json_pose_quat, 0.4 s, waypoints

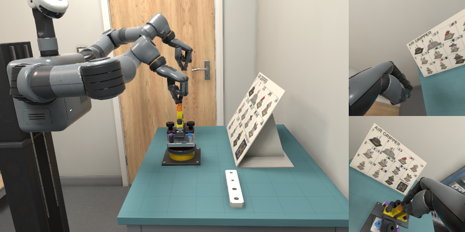R 502 6 224, 4 1 -100, 98 -18 3, 0, tips 15 39 124, 24 49 124, 6 44 69, -13 42 61. L 511 294 305, 1 0 -100, -94 -34 -1, 0, tips 13 -39 122, 24 -48 124, 6 -44 69, -13 -41 61. Base. Camera 585 -1019 467, -10 95 -28, 99 8 -6
{"right": {"position": [0.502, 0.006, 0.224], "rotation": [0.008, 0.769, 0.639, 0.016], "gripper": 0.000, "thumb": [0.015, 0.039, 0.124], "index": [0.024, 0.049, 0.124], "middle": [0.006, 0.044, 0.069], "ring": [-0.013, 0.042, 0.061]}, "left": {"position": [0.511, 0.294, 0.305], "rotation": [0.003, -0.818, 0.576, -0.003], "gripper": 0.000, "thumb": [0.013, -0.039, 0.122], "index": [0.024, -0.048, 0.124], "middle": [0.006, -0.044, 0.069], "ring": [-0.013, -0.041, 0.061]}, "base": [0.000, 0.000, 0.000]}

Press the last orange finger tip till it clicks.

{"right": {"position": [0.503, 0.006, 0.210], "rotation": [0.005, 0.769, 0.639, 0.010], "thumb": [0.017, 0.045, 0.123], "index": [0.024, 0.047, 0.124], "middle": [0.006, 0.044, 0.073], "ring": [-0.013, 0.040, 0.064]}, "left": {"position": [0.514, 0.294, 0.304], "rotation": [0.002, -0.818, 0.576, -0.002], "thumb": [0.014, -0.041, 0.122], "index": [0.024, -0.050, 0.124], "middle": [0.006, -0.044, 0.070], "ring": [-0.013, -0.041, 0.062]}}
